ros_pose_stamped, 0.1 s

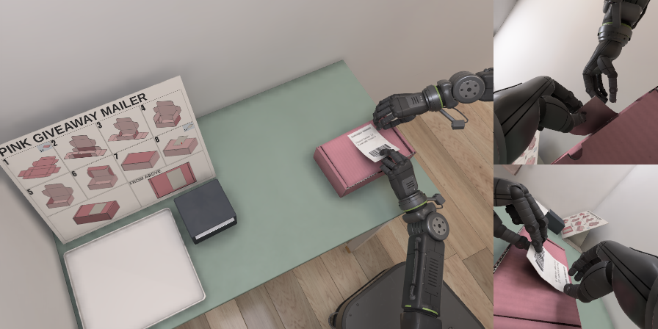R 544 -74 881, 19 38 -90, 40 81 43, 13, tips 12 27 104, 18 52 105, 3 52 106, -11 52 102, -24 54 92. L 482 -24 876, 92 -11 -38, -37 5 -93, 0, tips 14 -35 104, 20 -43 105, 7 -43 104, -9 -36 47, -18 -35 43. Base. Camera 333 494 1738, 34 -23 -91, -57 -82 0
right_pose: {position: {x: 0.5440, y: -0.0740, z: 0.8813}, orientation: {x: 0.223, y: 0.950, z: 0.213, w: 0.051}}
right_gripper: {position: 0.0127}
right_thumb: {thumb_x: 0.0124, thumb_y: 0.0267, thumb_z: 0.1044}
right_index: {index_x: 0.0180, index_y: 0.0519, index_z: 0.1050}
right_middle: {middle_x: 0.0033, middle_y: 0.0522, middle_z: 0.1056}
right_ring: {ring_x: -0.0105, ring_y: 0.0524, ring_z: 0.1025}
right_little: {little_x: -0.0236, little_y: 0.0541, little_z: 0.0919}
left_pose: {position: {x: 0.4824, y: -0.0237, z: 0.8762}, orientation: {x: -0.550, y: 0.621, z: -0.416, w: 0.372}}
left_gripper: {position: 0.0000}
left_thumb: {thumb_x: 0.0143, thumb_y: -0.0354, thumb_z: 0.1036}
left_index: {index_x: 0.0202, index_y: -0.0431, index_z: 0.1053}
left_middle: {middle_x: 0.0072, middle_y: -0.0431, middle_z: 0.1044}
left_ring: {ring_x: -0.0089, ring_y: -0.0360, ring_z: 0.0471}
left_little: {little_x: -0.0183, little_y: -0.0347, little_z: 0.0430}
base: {forward: 0.0000, left: 0.0000, turn_left: 0.000}

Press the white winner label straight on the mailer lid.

right_pose: {position: {x: 0.5440, y: -0.0740, z: 0.8814}, orientation: {x: 0.223, y: 0.950, z: 0.212, w: 0.051}}
right_gripper: {position: 0.0130}
right_thumb: {thumb_x: 0.0125, thumb_y: 0.0264, thumb_z: 0.1045}
right_index: {index_x: 0.0180, index_y: 0.0520, index_z: 0.1051}
right_middle: {middle_x: 0.0033, middle_y: 0.0524, middle_z: 0.1056}
right_ring: {ring_x: -0.0106, ring_y: 0.0524, ring_z: 0.1025}
right_little: {little_x: -0.0235, little_y: 0.0540, little_z: 0.0918}
left_pose: {position: {x: 0.4824, y: -0.0240, z: 0.8757}, orientation: {x: -0.550, y: 0.621, z: -0.416, w: 0.372}}
left_thumb: {thumb_x: 0.0178, thumb_y: -0.0538, thumb_z: 0.0944}
left_index: {index_x: 0.0167, index_y: -0.0325, index_z: 0.0998}
left_middle: {middle_x: 0.0041, middle_y: -0.0328, middle_z: 0.0985}
left_ring: {ring_x: -0.0091, ring_y: -0.0362, ring_z: 0.0470}
left_little: {little_x: -0.0179, little_y: -0.0347, little_z: 0.0430}
